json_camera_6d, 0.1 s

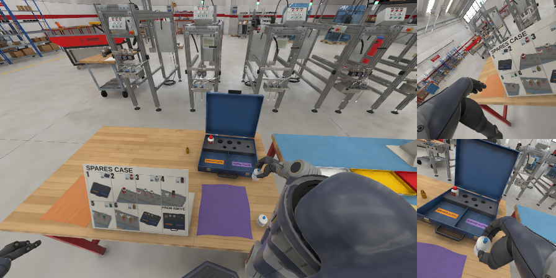R 240 159 665, -36 64 68, 20 -66 73, 28, tips 15 26 124, 24 69 125, 6 68 125, -10 43 56, -22 42 51. L -431 321 335, -12 57 81, 46 76 -46, 96, tips 15 12 123, 21 -106 124, 4 -106 125, -13 -107 122, -28 -104 102. Base. Head -28 42. Camera 704, 0 -74 -67
{"right": {"position": [0.240, 0.159, 0.665], "rotation": [-0.911, -0.398, -0.107, 0.202, -0.657, 0.726], "gripper": 0.028, "thumb": [0.015, 0.026, 0.124], "index": [0.024, 0.069, 0.125], "middle": [0.006, 0.068, 0.125], "ring": [-0.010, 0.043, 0.056], "little": [-0.022, 0.042, 0.051]}, "left": {"position": [-0.431, 0.321, 0.335], "rotation": [0.881, -0.314, 0.353, 0.456, 0.761, -0.461], "gripper": 0.096, "thumb": [0.015, 0.012, 0.123], "index": [0.021, -0.106, 0.124], "middle": [0.004, -0.106, 0.125], "ring": [-0.013, -0.107, 0.122], "little": [-0.028, -0.104, 0.102]}, "base": [0.000, 0.000, 0.000], "head": [-0.490, 0.732]}

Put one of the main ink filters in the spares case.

{"right": {"position": [0.220, 0.135, 0.692], "rotation": [-0.900, -0.429, -0.071, 0.253, -0.648, 0.718], "gripper": 0.014, "thumb": [0.017, 0.045, 0.118], "index": [0.023, 0.059, 0.122], "middle": [0.006, 0.058, 0.122], "ring": [-0.010, 0.043, 0.056], "little": [-0.022, 0.042, 0.051]}, "left": {"position": [-0.431, 0.321, 0.335], "rotation": [0.881, -0.315, 0.353, 0.456, 0.761, -0.461], "gripper": 0.096, "thumb": [0.015, 0.012, 0.123], "index": [0.021, -0.106, 0.124], "middle": [0.004, -0.106, 0.125], "ring": [-0.013, -0.107, 0.122], "little": [-0.028, -0.104, 0.102]}, "base": [0.000, 0.000, 0.000], "head": [-0.490, 0.732]}
